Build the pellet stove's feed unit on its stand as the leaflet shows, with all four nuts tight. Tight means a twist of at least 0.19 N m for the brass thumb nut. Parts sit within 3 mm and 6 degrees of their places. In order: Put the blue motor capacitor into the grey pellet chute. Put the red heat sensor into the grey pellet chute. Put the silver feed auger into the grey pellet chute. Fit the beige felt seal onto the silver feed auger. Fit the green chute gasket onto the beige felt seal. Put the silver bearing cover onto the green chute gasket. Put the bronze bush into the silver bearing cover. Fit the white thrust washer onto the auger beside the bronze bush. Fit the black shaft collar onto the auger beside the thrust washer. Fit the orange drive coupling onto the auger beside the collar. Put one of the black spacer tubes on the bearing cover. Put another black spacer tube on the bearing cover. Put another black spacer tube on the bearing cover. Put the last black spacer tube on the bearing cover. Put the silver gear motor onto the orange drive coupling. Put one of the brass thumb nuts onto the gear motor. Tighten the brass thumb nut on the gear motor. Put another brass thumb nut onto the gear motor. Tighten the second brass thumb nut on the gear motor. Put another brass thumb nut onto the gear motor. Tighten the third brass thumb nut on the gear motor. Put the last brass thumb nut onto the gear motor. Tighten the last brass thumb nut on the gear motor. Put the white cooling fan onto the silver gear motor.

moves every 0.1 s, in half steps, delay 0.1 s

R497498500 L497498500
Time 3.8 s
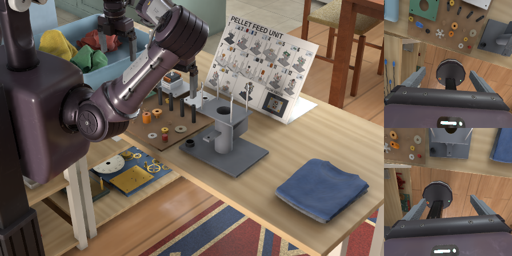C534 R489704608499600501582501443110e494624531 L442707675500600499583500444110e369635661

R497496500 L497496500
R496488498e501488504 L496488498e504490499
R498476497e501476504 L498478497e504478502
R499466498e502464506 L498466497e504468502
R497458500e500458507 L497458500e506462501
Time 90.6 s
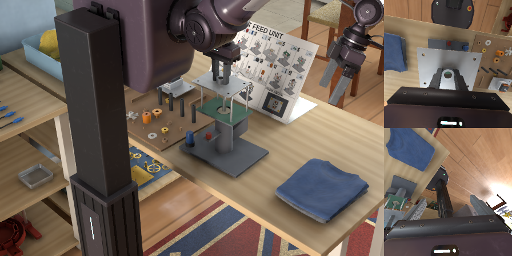C534 R582678555462592487496484401110e552580523 L524717647500600501426500568030e476617694

L504494509
L503496508499500498500
L505496506
L505496506
L504496505
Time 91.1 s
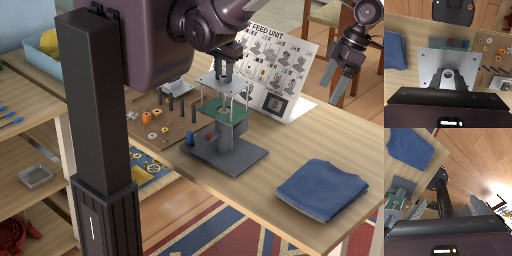C534 R582678555462592487496484401110e552580523 L526717649501600500426500568030e475618694

L502496503
hold
L497498500
L497502500
L497504500
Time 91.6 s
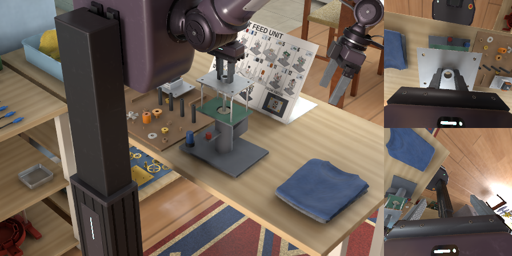C534 R582678555462592487496484401110e552580523 L527718649501600500426500568030e476618694

L496504501
L496504501
L496508501
L496512501
L497496500
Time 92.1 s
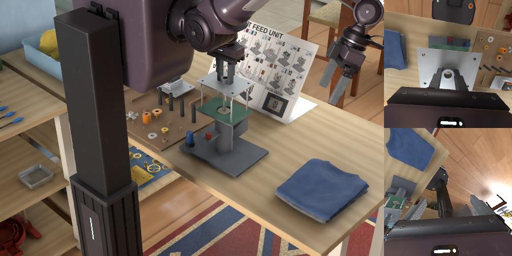C534 R581678555462592487496484401110e552580523 L527719649501600500426500568030e476619694

hold
hold
hold
hold
hold
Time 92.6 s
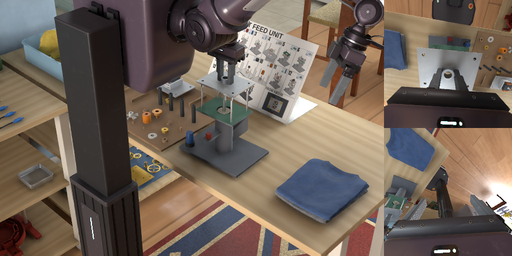C534 R582678555462592487496484401110e552580523 L527719649501600500426500568030e476619694

L494496499
L492498499
L493498498
hold
L499496498
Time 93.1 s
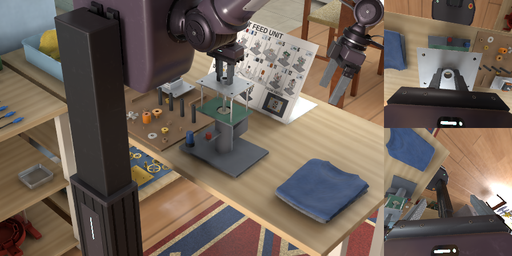C534 R582678555462592487496484401110e552580523 L527719649501600500427500568030e476619694

L502498499
L503498500
L501498502
L500498503
L497498502
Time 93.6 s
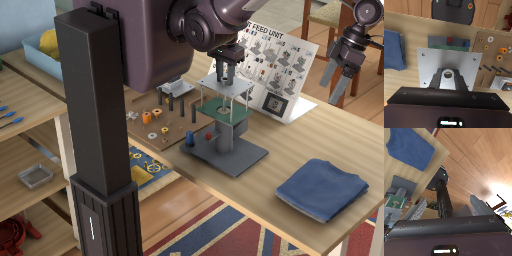C534 R582678555462592487496484401110e552580523 L527720649500600500427500568030e476619694

L496498501
L497498500
hold
hold
hold
L496496498
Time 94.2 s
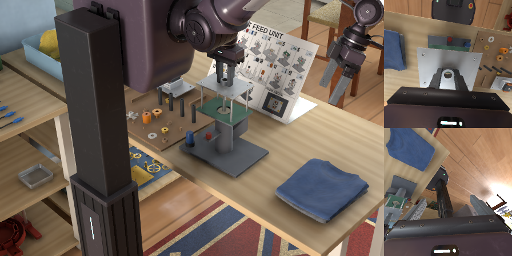C534 R582678555462592487496484401110e552580523 L527721649501600500427500568030e476620694

L496498498
L497500500
L497500500
L497500500
hold
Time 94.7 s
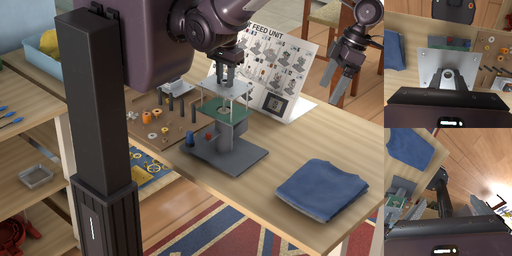C534 R582678555462592487496484401110e552580523 L527722649501600500427500568030e477620694

hold
hold
L497512500
L497532500
L497550500
L498560501
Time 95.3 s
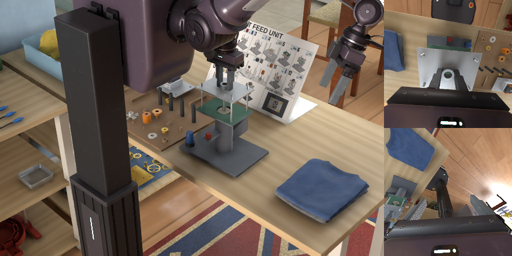C534 R581678555462592487496484401110e552580523 L527727649501600500426500568030e478625694

L497554500
L497542500
L497530500
L497520500
L497512500
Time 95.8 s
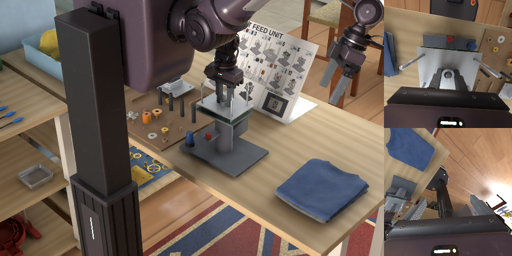C534 R582678555462592487496484401110e552580523 L527741649501600500426500568030e480632692

L497506500
L496502498
L498500497
hold
hold
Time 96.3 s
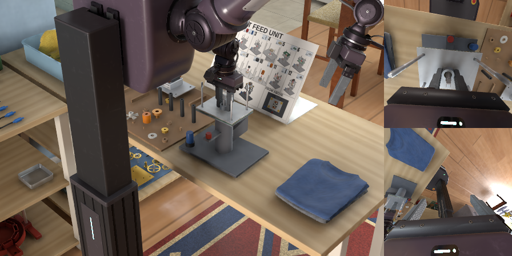C534 R582678555462592487496484401110e552580523 L527743649501600501426500568030e480634692

hold
L499498498500500500514
L499498498500500500510
hold
hold
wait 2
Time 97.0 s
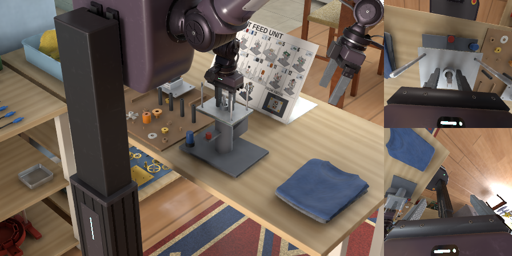C534 R582678555462592487496484401110e552580523 L527743649501600500426500568040e481634691

L494500502
hold
hold
hold
hold
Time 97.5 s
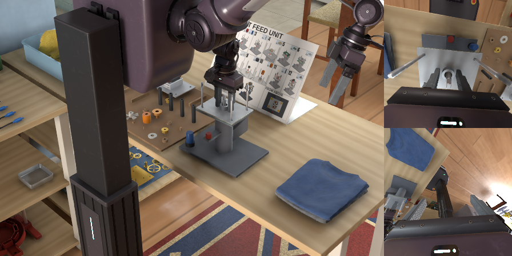C534 R582678555462592487496484401110e552580523 L527743649501600501426500568040e480634692

L497474500
L497446500e495464504
L497428500500496500500e492454506
L496422501500488500500e486456511
L496426505500470500500e484464509
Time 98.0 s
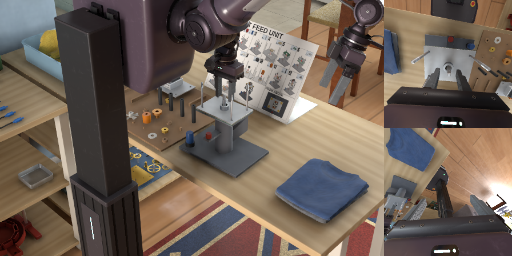C534 R582677555462592487496484401110e552580523 L527729649501600500424500565040e478625694

L496434511500454500510
L492436526500444500500
L486438542500438500500e464458519
L481462561498434501500e460464520
L477488574498432501500
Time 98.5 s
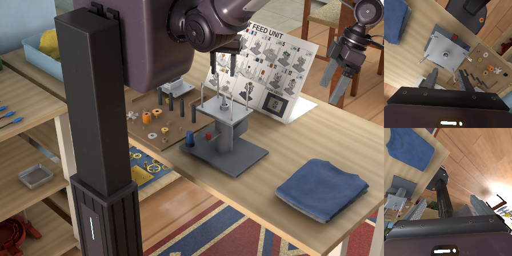C534 R582678555462592487496484401110e552580523 L525714659501600501401500516050e469616699

L474516579500428500500
L472534580500426500500
L471546576500426500500
L471552571500426500500
L469556565500426500500e465538516
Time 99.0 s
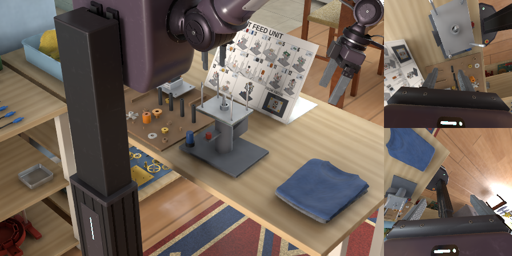C534 R582678555462592487496484401110e552580523 L518723680500600500414500449050e455625707

L468558564500426500500e465536513
L466560562502428499500e465546513
L465560561500426500500e463552510
L462558563500426500500e468542507
L459556563500428500500
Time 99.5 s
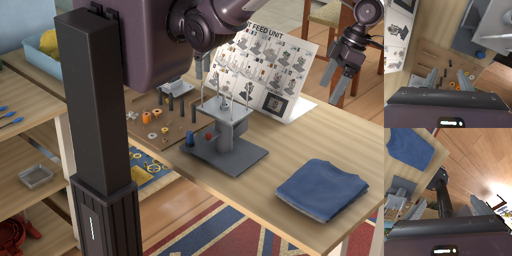C534 R582678555462592487496484401110e552580523 L509740697499600500469500405050e444636710

L457548559502430499500
L454540556502434499500
L458526548500446500500
L465514536500458500500
L480506520502476499500
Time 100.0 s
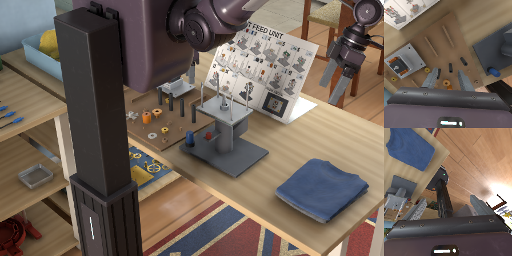C534 R581678555462592487496484401110e552580523 L498749711499600500524500403050e434642711

hold
hold
hold
hold
hold
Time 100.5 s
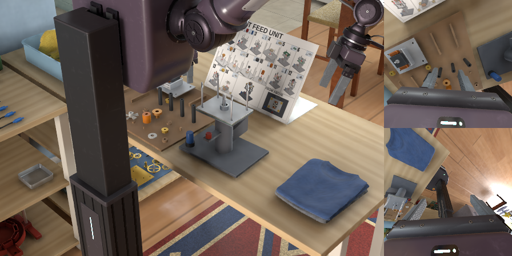C534 R582678555462592487496484401110e552580523 L497750712499600500527500404050e433643711

L499498498
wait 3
B496499499
B486497498
B471493496
B458490493
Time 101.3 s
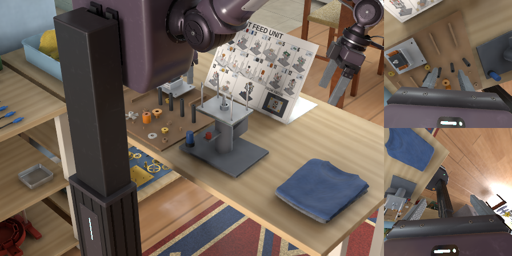C534 R580678552462592487495484401110e548580517 L497751710499600500527500404050e430642706

B449488492
B445487491
B447488492
B453489493
B464492494
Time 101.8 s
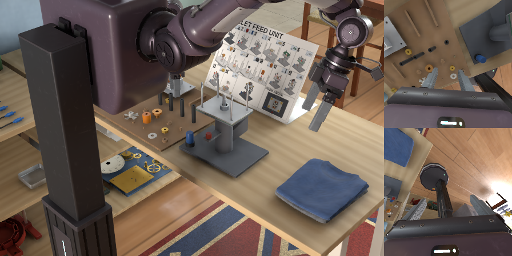C534 R562677521462592489492485401110e531580490 L484749682500600501524501403050e419643682

B479495496
hold
hold
hold
hold
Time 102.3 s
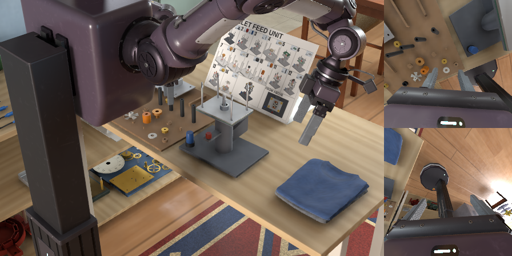C534 R559678516462592489491484402110e528580486 L482750676499600500523500403050e418643677

hold
hold
hold
hold
hold
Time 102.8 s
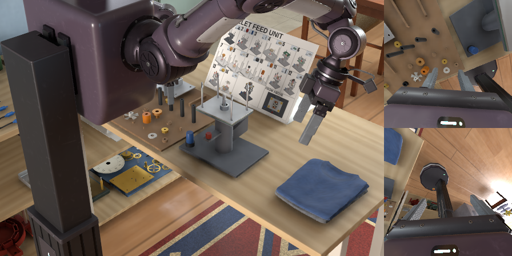C534 R558677515462592489491485402110e527580485 L481749676500600501523501403050e417643677

hold
L483512517
L467524537
L460540560
L460552577500498500500
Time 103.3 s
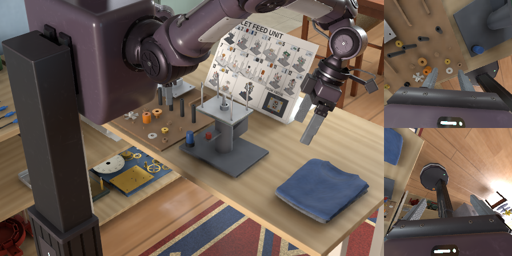C534 R558678515462592489491484402110e527580485 L478754682500600500523500403050e414644677

L465554583
L471550581
L477542567
L484532546e531518495
L491516524
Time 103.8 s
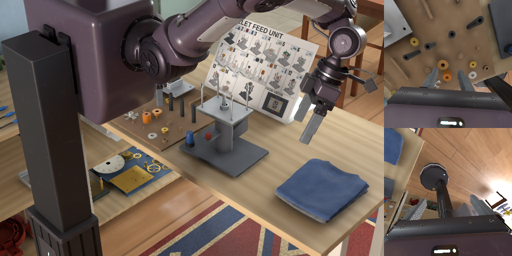C534 R558678516462592489491484402110e527580485 L470768702499600500524500403050e418651676

hold
hold
hold
L498516497
L496534495
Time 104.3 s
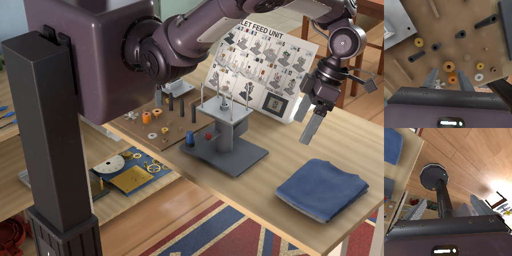C534 R558678515462592489491484402110e527580485 L469769704499600500524500403050e419652675

L498540494
L499538498
L497530500
L497520500
hold
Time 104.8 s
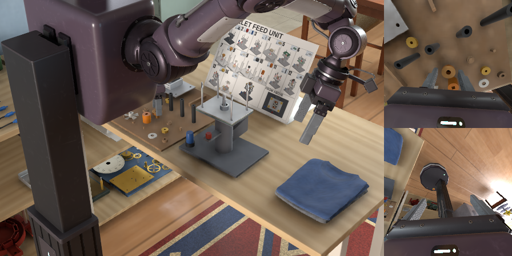C534 R558678515462592489491484402110e527580485 L469779704499600500524500403050e424658673

L497502500
L497500500500500500470
hold
hold
hold
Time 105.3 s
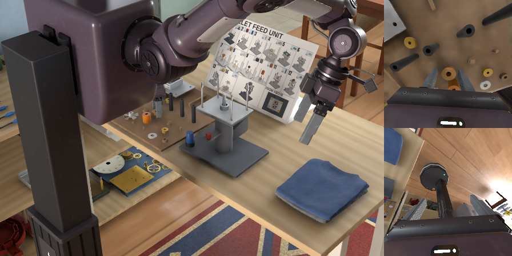C534 R558678515462592489491484402110e527580485 L469780704499600500524500403049e424658672

hold
hold
hold
hold
L498474501
L502448499
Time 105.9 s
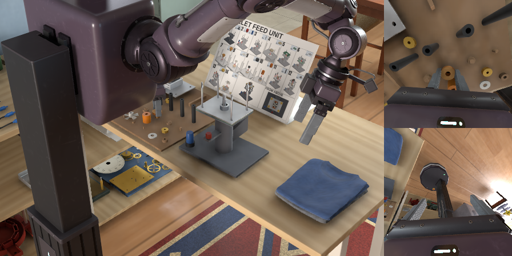C534 R558678515462592489491484402110e527580485 L469778704499600500524500403033e423657673

L512426489500506500500
L524414475500510500500
L537408465500512500500e497448512
L544410458498512501500e508452507
L550414453498512501500e518460504
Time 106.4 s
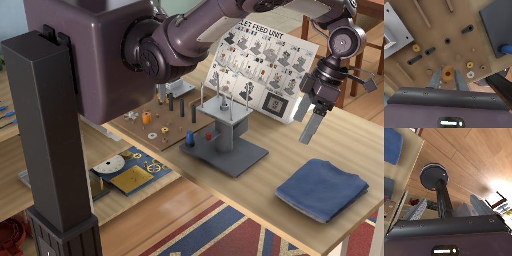C534 R558677515462592489491484402110e528580485 L477756697499600500515500401033e418644677

L553418451500514500500e524464502
L556422448500514500500
L559424449500512500500
L558426447498512501500
L558428444497514500500
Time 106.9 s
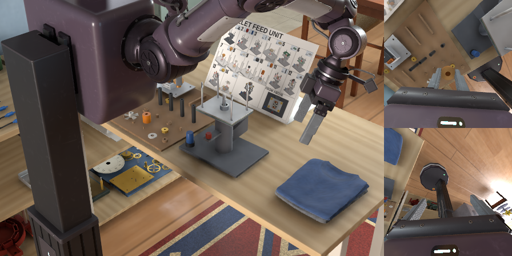C534 R558678515462592489491484402110e528580485 L493734684499600500503500400033e426635677

Re505500506 L559430442499514498500e555460487
L559434439500512500500e566440478
L562438436500512500500e569444472
L565444437500512500500e566460468
L564456435500512500500e573472461
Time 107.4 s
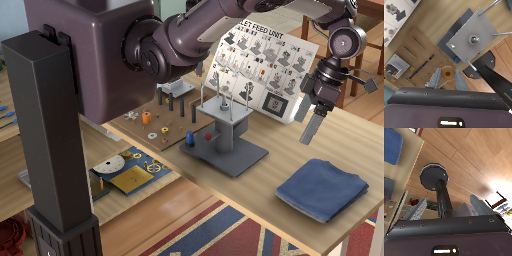C534 R558678515462592489491484402110e527580485 L511717667499600500491500400033e441622671

L564470435500512500500e572474457
L556496441500512500500e568494457
L546516451499510498500e557512463
L531532465499508498500e540520473
L516538478500506497500
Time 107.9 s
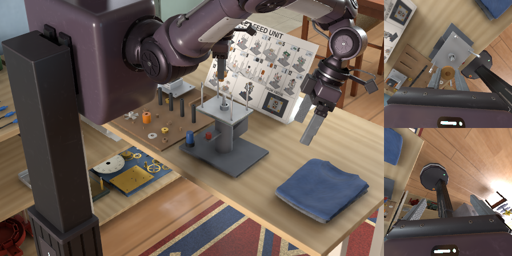C534 R559678515462592489491484402110e527580485 L526718652499600500481500402033e457621662

L506532488500504497500
L501522494500502500500
L500510497500502500500
hold
hold
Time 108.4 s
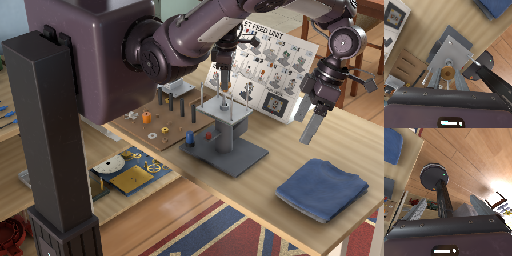C534 R559678515462592489491484402110e527580485 L527723651499600500479500402033e459624660

hold
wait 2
L496498501
L493498500
hold
hold
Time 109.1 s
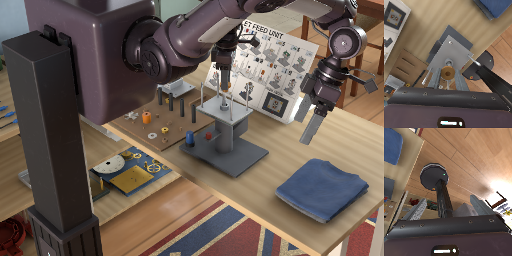C534 R559678515462592489491484402110e527580485 L527723651499600500479500402033e459624660

L497498500
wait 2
L494500499
L493500498
L493500498
L495502496
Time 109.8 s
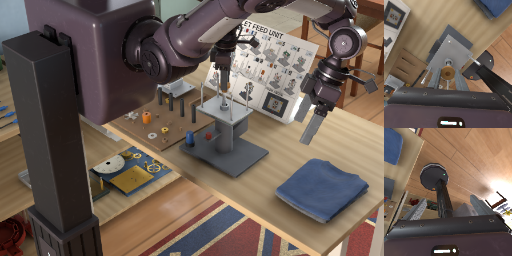C534 R559678515462592489491484402110e527580485 L526724650499600500479500402033e458625661

L496506498
L497508500
L496510501
L494510499
L496508498
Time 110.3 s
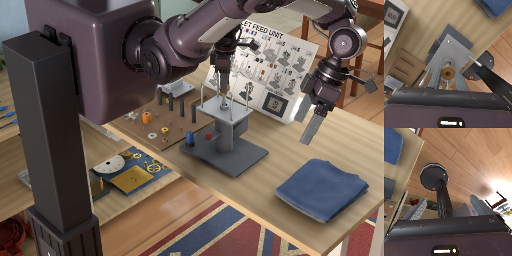C534 R559678515462592489491484402110e527580485 L526727650499600500479500402033e459626661

L497508500
L497510500
L496510501
L496510501
L498508501
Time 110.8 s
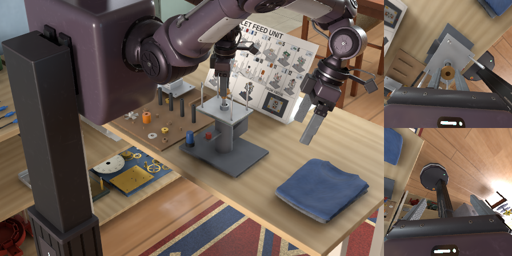C534 R559678515462592489491484402110e527580485 L526730650499600500479500402033e459628660

L497508500
L496510501
L496510501
L497510500
L496510498
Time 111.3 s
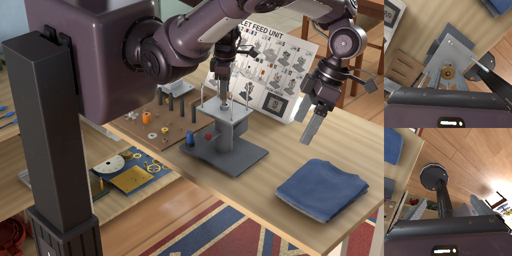C534 R559678515462592489491484402110e527580485 L526733650499600500479500402033e460630660

L497508500
L497508500
L497510500
L494510499
L494508499
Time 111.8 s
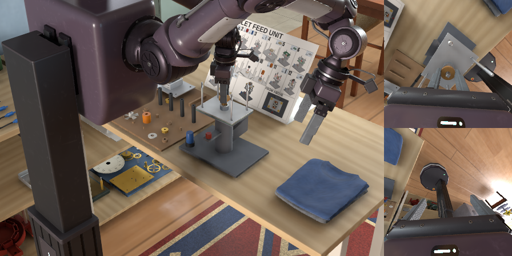C534 R559678515462592489491484402110e527580485 L526736650499600500479500402033e460632659

L496510498
L496516498
L497498500
hold
hold
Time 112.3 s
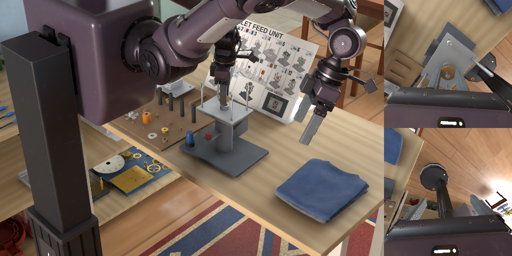C534 R559678515462592489491484402110e527580485 L527736650499600500479500402033e460632659

hold
hold
hold
L494498499
L499500498
